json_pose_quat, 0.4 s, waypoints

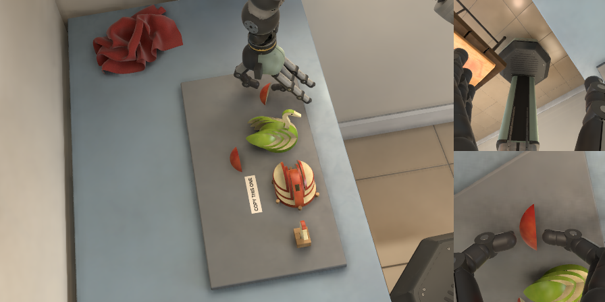R 83 -678 28, 0 1 -100, -35 94 1, 26, tips 0 -23 129, 23 101 131, 0 21 130, -23 101 131. L 485 -19 333, 0 0 -100, 0 -100 0, 126, tips 0 76 145, 23 -74 147, 0 -74 147, -23 -74 147. Base. Camera 883 -119 1270, -41 -36 -84, -57 82 -8
{"right": {"position": [0.083, -0.678, 0.028], "rotation": [0.001, -0.177, 0.984, 0.007], "gripper": 0.026, "thumb": [0.000, -0.023, 0.129], "index": [0.023, 0.101, 0.131], "middle": [0.000, 0.021, 0.130], "ring": [-0.023, 0.101, 0.131]}, "left": {"position": [0.485, -0.019, 0.333], "rotation": [0.000, -1.000, 0.000, 0.001], "gripper": 0.126, "thumb": [0.000, 0.076, 0.145], "index": [0.023, -0.074, 0.147], "middle": [0.000, -0.074, 0.147], "ring": [-0.023, -0.074, 0.147]}, "base": [0.000, 0.000, 0.000]}

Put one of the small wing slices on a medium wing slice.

{"right": {"position": [0.084, -0.678, 0.015], "rotation": [-0.001, -0.177, 0.984, 0.016], "index": [0.023, 0.103, 0.129], "middle": [0.000, 0.021, 0.131], "ring": [-0.023, 0.103, 0.129]}}
